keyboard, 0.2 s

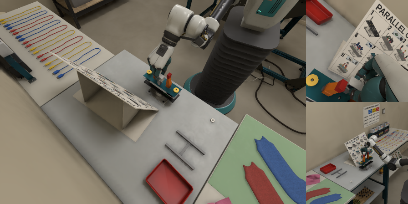R 41 471 403, 0 100 0, -65 0 -76, 5, tips 15 33 124, 16 64 125, 7 44 68, -9 40 60, -21 40 54. Base. Camera 630, 2 87 50, 100 -2 0

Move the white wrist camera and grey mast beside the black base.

> d1 r13 w1 x5 middle 0 0 -1 little 0 0 -1
